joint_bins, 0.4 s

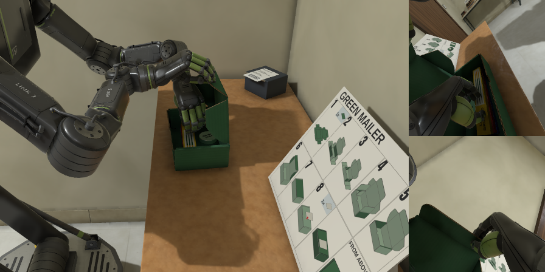R joints 57 28 -85 113 -38 -81 89, 552 -36 1040, 87 3 -49, 49 3 87, 0, tips 16 39 123, 21 51 125, 4 52 125, -13 52 123, -29 53 109. L joints 37 19 -38 89 56 -75 -40, 500 47 851, 9 1 -100, -25 97 -1, 30, tips 15 -25 124, 21 -70 125, 4 -70 125, -13 -71 122, -28 -73 110. Torso joints 443. Base. Camera 440 -937 1422, 10 85 -52, 99 -10 2

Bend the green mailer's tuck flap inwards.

106 114 103 70 25 114 191 0 128 128 128 128 128 128 128 128 128 128 128 128 128 128 128 128 128 128 129 128 128 128 95 129 129 128 128 128 128 128 128 128 128 128 128 128 128 128 128 128 128 128
